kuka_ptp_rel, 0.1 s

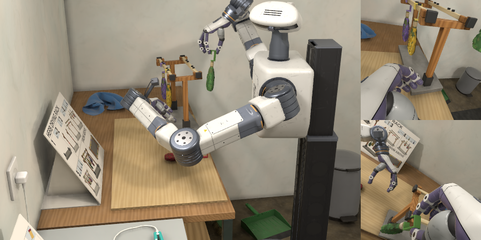R joints 152 65 -81 137 118 -98 73, 283 -196 383, 6 3 -100, 99 8 7, 25, tips 14 28 125, 22 59 125, 4 76 126, -13 77 122, -27 79 109. L joints 68 20 -63 82 120 -78 -4, 447 -61 155, -73 -20 -65, -24 97 -3, 69, tips 15 -5 124, 21 -89 125, 4 -89 125, -13 -90 122, -28 -91 108. Torso joints 606. Base. Camera 336 1700 827, 4 -93 -37, -100 -4 -2

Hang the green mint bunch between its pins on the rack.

R: PTP_REL {A1 -1.61, A2 4.28, A3 -0.67, A4 0.69, A5 -2.20, A6 -1.07, A7 -3.63}
R: GRIP(9.7)
L: PTP_REL {A1 0.02, A2 2.97, A3 -0.84, A4 5.26, A5 -4.39, A6 1.83, A7 -1.01}
L: GRIP(68.8)
SET_torso({t1 1.3})
